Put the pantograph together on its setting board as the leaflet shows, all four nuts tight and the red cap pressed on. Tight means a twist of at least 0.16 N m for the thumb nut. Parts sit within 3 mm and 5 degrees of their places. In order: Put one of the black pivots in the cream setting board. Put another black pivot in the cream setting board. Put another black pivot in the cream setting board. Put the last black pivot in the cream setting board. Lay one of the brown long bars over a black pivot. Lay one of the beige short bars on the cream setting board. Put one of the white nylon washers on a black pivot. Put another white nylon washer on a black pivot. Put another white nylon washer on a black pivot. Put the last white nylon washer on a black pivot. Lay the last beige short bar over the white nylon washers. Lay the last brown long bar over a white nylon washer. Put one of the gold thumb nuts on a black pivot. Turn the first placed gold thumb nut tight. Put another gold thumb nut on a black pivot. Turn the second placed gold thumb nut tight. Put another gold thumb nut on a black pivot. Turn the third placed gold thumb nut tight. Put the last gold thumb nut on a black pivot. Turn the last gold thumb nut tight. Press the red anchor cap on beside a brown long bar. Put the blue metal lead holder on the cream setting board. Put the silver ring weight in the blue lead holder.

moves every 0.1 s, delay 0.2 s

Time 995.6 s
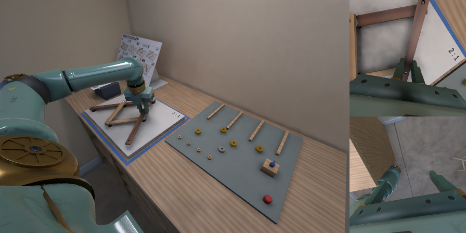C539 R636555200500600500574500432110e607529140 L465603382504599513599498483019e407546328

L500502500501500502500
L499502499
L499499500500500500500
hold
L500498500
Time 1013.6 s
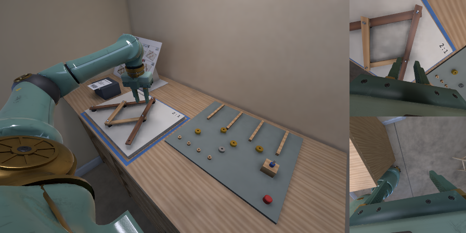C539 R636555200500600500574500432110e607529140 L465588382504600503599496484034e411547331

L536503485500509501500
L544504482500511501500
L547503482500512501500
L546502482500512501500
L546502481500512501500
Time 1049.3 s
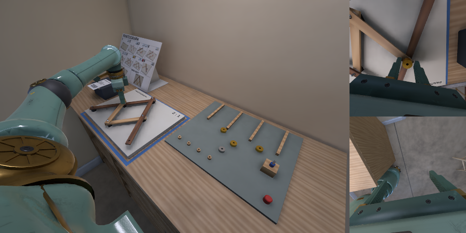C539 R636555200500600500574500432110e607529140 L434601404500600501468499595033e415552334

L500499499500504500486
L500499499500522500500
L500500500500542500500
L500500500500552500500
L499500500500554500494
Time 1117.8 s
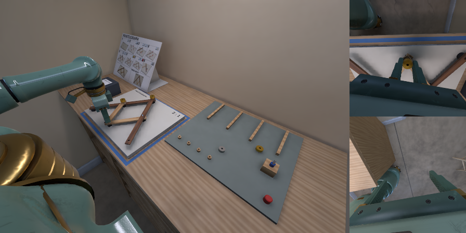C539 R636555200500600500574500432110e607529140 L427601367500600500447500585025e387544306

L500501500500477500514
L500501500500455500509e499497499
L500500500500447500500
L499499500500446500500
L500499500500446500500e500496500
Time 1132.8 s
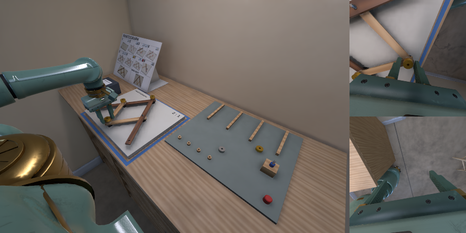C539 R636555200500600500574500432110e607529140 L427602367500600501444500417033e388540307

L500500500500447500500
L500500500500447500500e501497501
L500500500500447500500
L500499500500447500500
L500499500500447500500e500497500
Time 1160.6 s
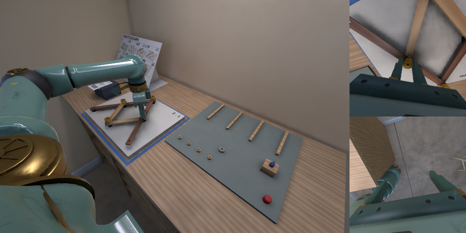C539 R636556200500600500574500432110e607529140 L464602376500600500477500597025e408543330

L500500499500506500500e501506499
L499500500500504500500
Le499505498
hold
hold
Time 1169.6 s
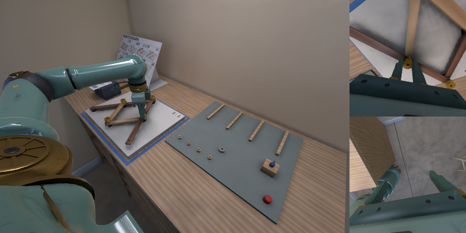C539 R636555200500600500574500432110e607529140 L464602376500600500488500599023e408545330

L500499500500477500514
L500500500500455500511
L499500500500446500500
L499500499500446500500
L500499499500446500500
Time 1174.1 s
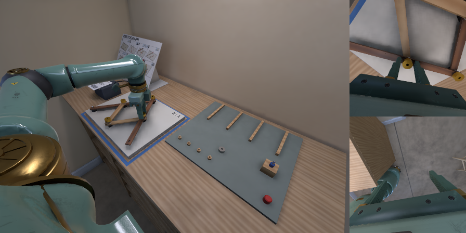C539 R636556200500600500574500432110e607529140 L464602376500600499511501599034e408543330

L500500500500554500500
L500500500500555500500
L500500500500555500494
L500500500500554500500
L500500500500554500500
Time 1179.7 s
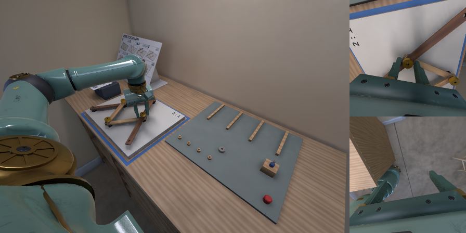C539 R636556200500600500574500432110e607529140 L464602376500600500414500449034e408546330

L500499500500446500500
L500499500500446500500
L499500500500445500500
L499500500500446500500
L500500499500446500500
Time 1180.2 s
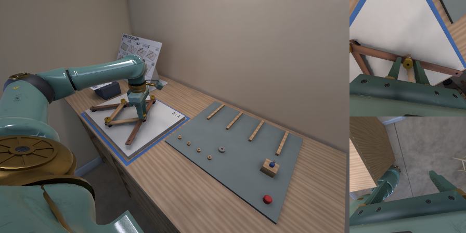C539 R636556200500600500574500432110e607529140 L464602376500600500497500400034e408546330

L500500499500446500500
L500499500500445500500
L500499500500445500500
L500500500500446500500
L499500500500446500500
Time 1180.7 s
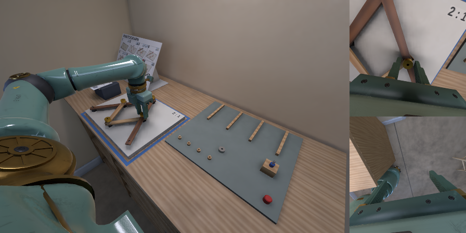C539 R636556200500600500574500432110e607529140 L464602376499600500583501444034e408546330

L499500499500446500500
L500500499500446500500
L500499500500446500500
L500499500500446500500
L500499500501446500500
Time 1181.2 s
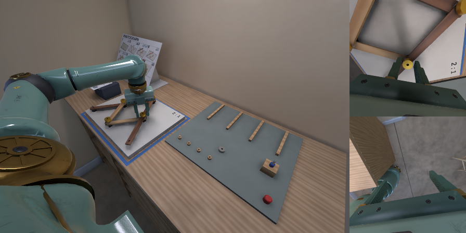C539 R636556200500600500574500432110e607529140 L464602376499600500591501540034e409546330

L500499499501459500500
L499499499500475499500
L500500500500483499500
L500500500500485500500
L500500500500486500500
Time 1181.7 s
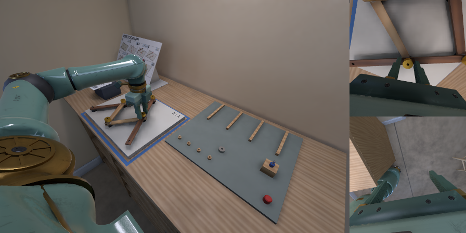C539 R636556200500600500574500432110e607529140 L464602376500600500541500591034e408546330

L500499500500486500500
L500499500500486500500e500495501
L500500500500488500500
hold
hold
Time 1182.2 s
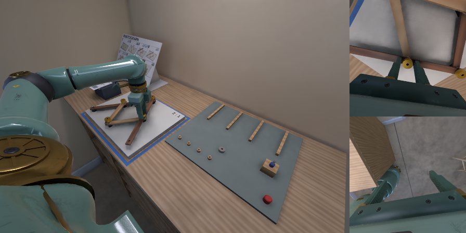C539 R636556200500600500574500432110e607529140 L464602376500600500515500599034e409545330

hold
L500499500500523500486
L500499500500545500500
L500500499500554500500
L499500500500554500500
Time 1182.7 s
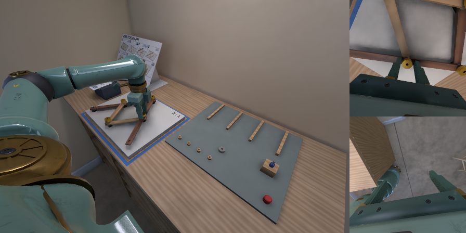C539 R636556200500600500574500432110e607529140 L464602376500600500534500594024e409545330

L499500500500554500500
L499500500500555500495
L499500500500555500500
L500500500500555500500
L500500500500554500500
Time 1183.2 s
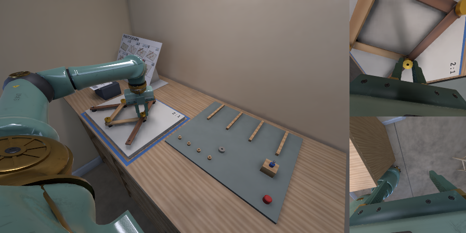C539 R636556200500600500574500432110e607529140 L464603376500600500598500522024e408545330

L500500500500554500500
L500500500500555500500
L499500499501555500500
L499500500501554500500
L499500500500554501500
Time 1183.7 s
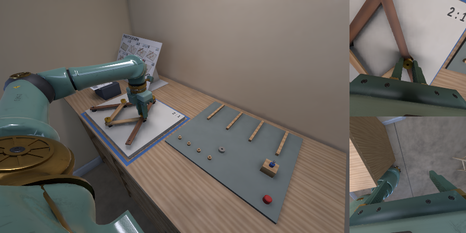C539 R636556200500600500574500432110e607529140 L464603376500600500570500429023e408546330

L500500500500555501500
L500500500501555500500
L499499500501554500500
L499499500500554500500
L500500500500555500500
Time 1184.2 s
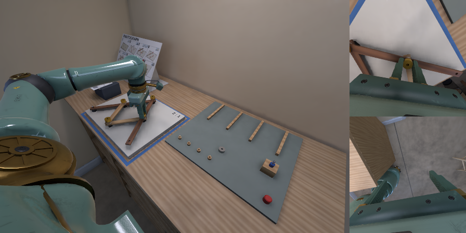C539 R636556200500600500574500432110e607529140 L464603376500600500477500403023e408546330

L500500500500555500500
L500500500501555500500
L500499500501552500500e499496500
L500500500500479500500
hold
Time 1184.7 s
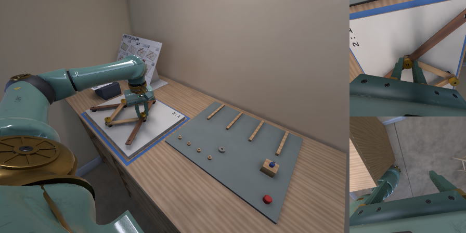C539 R636556200500600500574500432110e607529140 L464603376500600500406500467025e408547330

hold
hold
hold
L500499500500501500515
L500499500500501500512
hold
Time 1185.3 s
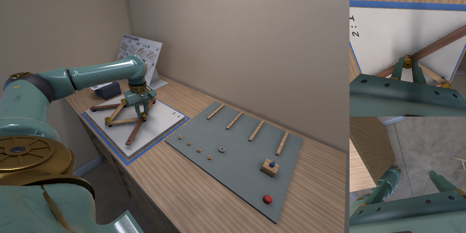C539 R636556200500600500574500432110e607529140 L464603376500600500419500442024e408546330

L500500499
hold
hold
hold
L500484500
L502471498500498500500
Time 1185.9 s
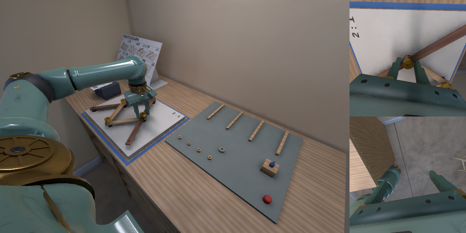C539 R636556200500600500574500432110e607529140 L464603376500600500418500443036e408546330

L513474488500493500500
L525486478500488500500e509505506
L533494473499484500500e514509509
L535498471499481500500
L535499470500481500500
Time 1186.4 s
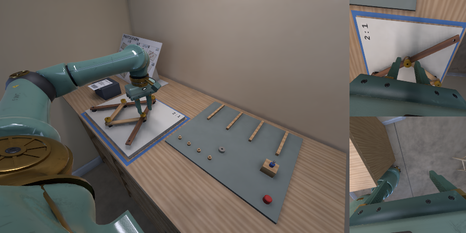C539 R636556200500600500574500432110e607529140 L470593372500600500424500435036e410545331

L535499470500481500500
L535500470499480500500
L534500471499480500500
L535499471500481499500
L535499470500481499500
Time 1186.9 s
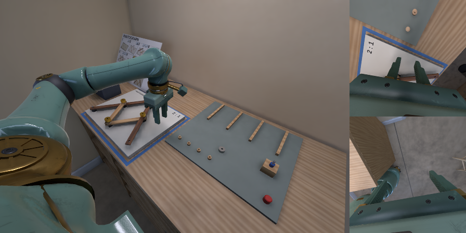C539 R636556200500600500574500432110e607529140 L488593356500600500451500413036e420549337

L536499470500480500500
L536499470499480500500
L536499470499481500500
L535500470500481499500
L535499470500481499500
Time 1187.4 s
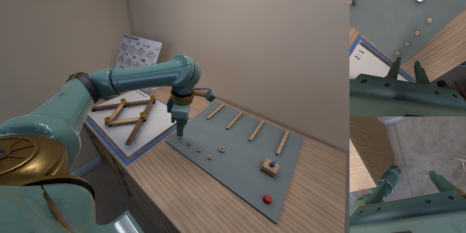C539 R636556200500600500574500432110e607529140 L508592340500600500486500401036e437550343

L535499470500481500500
L536499471500481500500e543496500
L536500471500480499500e543497497
L535500470499480499500e541495495
L535500470499481499500e541493493
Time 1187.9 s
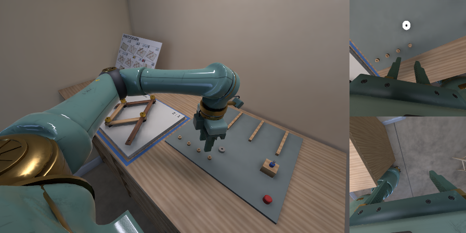C539 R636556200500600500574500432110e607529140 L527592325499600500521501402036e459548345

L535500471500481499500e540493491
L535499471500481499500e541493488
L536499471500481499500e541492485
L536499471500481499500e540492482
L536500470500481499500e539493479
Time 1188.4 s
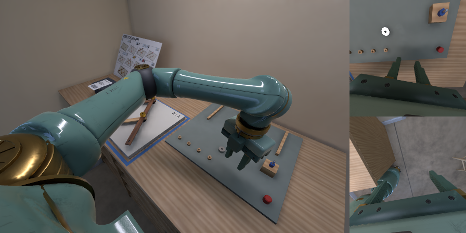C539 R636556200500600500574500432110e607529140 L546593309500600500554500416036e482544341

L534501471499481499500e536495478
L528507476499483499500e530500480
L521512482500486499500e521505485
L511510491500492499500
hold
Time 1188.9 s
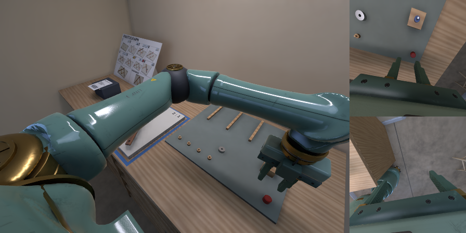C539 R636556200500600500574500432110e607529141 L564594295499600500579501439036e502541330

hold
hold
L499511499
L498522499
L497527499500499500500
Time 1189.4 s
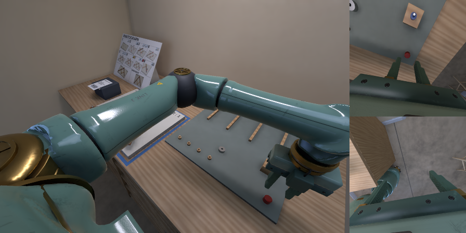C539 R636556200500600500574500432110e607529140 L567596292500600500583500445036e505542328

L498526500
L499521500
L499514500
L499507499
hold
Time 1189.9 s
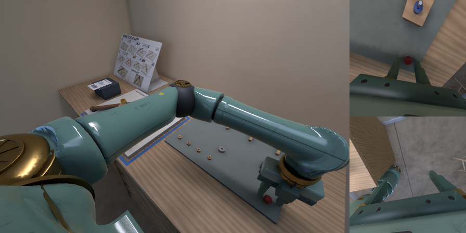C539 R636556200500600500574500432110e607529140 L567609292500600500584500446036e504550328

hold
L500499500500500500464
hold
hold
hold
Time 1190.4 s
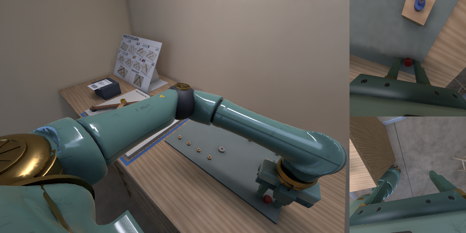C539 R636556200500600500574500432110e607529140 L567611292500600500584500446024e504551328

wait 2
L500484500
L498469501
L491459505
L482458511e484473513
L470469519e471482520
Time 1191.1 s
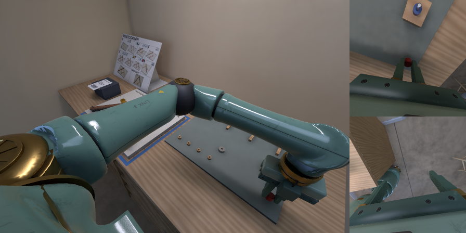C539 R636556200500600500574500432110e607529140 L566605292500600500584500446019e504547328

L459485526e460491524
L454495529e454497524
L452499530e450500522
L452500530e449502518
L452500530
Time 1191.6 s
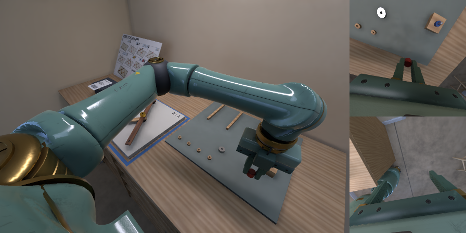C539 R636556200500600500574500432110e607529140 L550592302501600500584499446019e487539339

L453501529
L453501529
L453500529
L452500530
L452500530
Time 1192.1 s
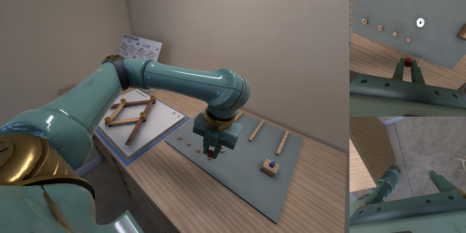C539 R636556200500600500574500432110e607529140 L525592318501600500584499446019e458540346

L452500529
L452500529
L452500529
L452500530
L453500530
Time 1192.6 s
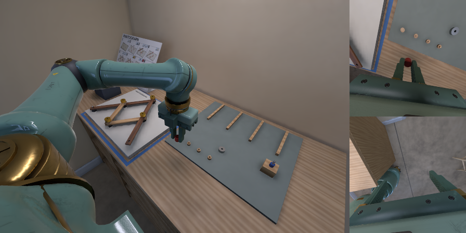C539 R636556200500600500574500432110e607529140 L500592333501600500584499446019e428541341

L453500529
L453499529
L453500530
L453500530
L453500530
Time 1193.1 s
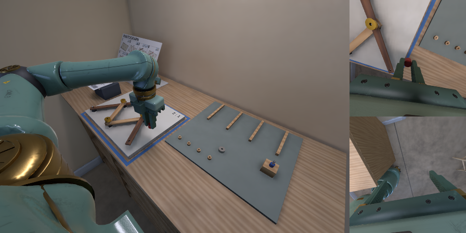C539 R636556200500600500574500432110e607529140 L475591349501600500584499445019e406541328

L453500530
L454500529
L454500529
L454501530
L454501530
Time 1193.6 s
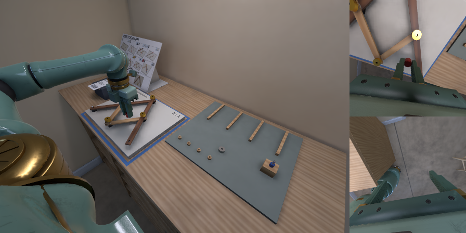C539 R636556200500600500574500432110e607529140 L450592364501600500584499446019e395540318

L454500530e498502498
L454499530e501504502
L454499530e504503505
L454499530
L454500529
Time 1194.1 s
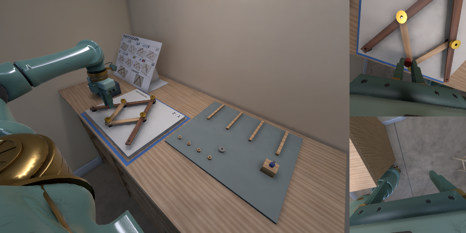C539 R636556200500600500574500432110e607529140 L426592380501600499584499446019e394540315

L455501528
L463503524
L473505518
L485504510
hold
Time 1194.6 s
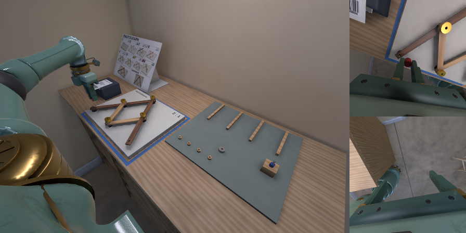C539 R636556200500600500574500432110e607529140 L402592394501600499584499446019e400541322

hold
hold
hold
hold
hold
L501499501
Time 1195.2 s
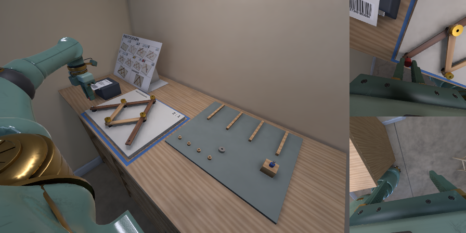C539 R636556200500600500574500432110e607529140 L398593397500600500584500446019e402541325

hold
hold
hold
L497508495
L494517491
L494518492
